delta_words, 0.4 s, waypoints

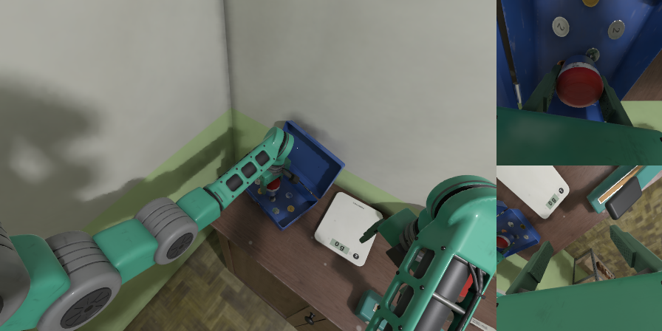R 287 529 130, 0 100 0, 46 0 -89, 104. L 83 773 456, 0 100 0, -80 0 -60, 61. Base. Camera 809, 0 81 58, 100 0 0

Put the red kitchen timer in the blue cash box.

R down 1 L down 6 tipaway 0 close 6 B500500500
